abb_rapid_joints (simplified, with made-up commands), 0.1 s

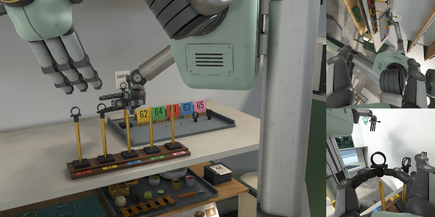R joints 55 60 -90 75 -50 88 98, 421 -234 225, -22 97 12, 97 22 -3, 11, tips 0 -17 129, 23 83 143, 0 12 130, -23 83 143. L joints 55 143 -61 129 -40 85 -131, 206 366 495, 11 -87 -47, 24 -44 87, 126, tips 0 76 145, 23 -74 147, 0 -74 147, -23 -74 147. Torso joints 894. Base. Camera -89 827 527, 32 -91 -27, -95 -32 -3
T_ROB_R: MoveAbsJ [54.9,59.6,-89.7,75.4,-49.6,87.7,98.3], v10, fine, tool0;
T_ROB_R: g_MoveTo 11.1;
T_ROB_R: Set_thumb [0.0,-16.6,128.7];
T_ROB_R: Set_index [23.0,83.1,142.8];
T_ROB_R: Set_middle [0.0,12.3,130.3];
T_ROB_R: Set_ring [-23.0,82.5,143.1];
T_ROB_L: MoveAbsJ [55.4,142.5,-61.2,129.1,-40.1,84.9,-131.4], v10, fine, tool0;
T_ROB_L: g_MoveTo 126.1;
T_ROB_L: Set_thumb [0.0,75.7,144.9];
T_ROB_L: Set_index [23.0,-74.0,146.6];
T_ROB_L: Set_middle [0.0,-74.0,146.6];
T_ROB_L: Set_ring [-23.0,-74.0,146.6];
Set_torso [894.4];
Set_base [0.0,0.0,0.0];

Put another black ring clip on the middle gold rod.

T_ROB_R: MoveAbsJ [55.1,59.5,-90.4,75.2,-49.2,87.3,97.9], v30, fine, tool0;
T_ROB_R: g_MoveTo 0.0;
T_ROB_R: Set_thumb [0.0,-13.6,127.2];
T_ROB_R: Set_index [23.0,82.8,142.9];
T_ROB_R: Set_middle [0.0,8.6,128.4];
T_ROB_R: Set_ring [-23.0,82.5,143.2];
T_ROB_L: Set_index [23.0,-74.1,146.5];
T_ROB_L: Set_middle [0.0,-74.1,146.5];
T_ROB_L: Set_ring [-23.0,-74.1,146.5];
Set_base [0.0,-0.1,0.0];
